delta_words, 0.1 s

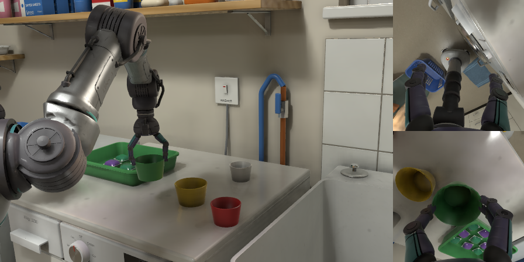R -120 292 924, 0 100 0, -99 0 -16, 60, tips 0 -38 96, 8 33 97, -8 34 97. L -422 230 840, 0 100 0, 99 0 17, 83, tips 0 50 96, 8 -49 97, -8 -49 97. Camera 400, -1 24 97, 100 4 0

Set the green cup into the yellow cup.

R right 52 up 2 near 3 tipaway 0 close 15t500509500i500493500m500493500
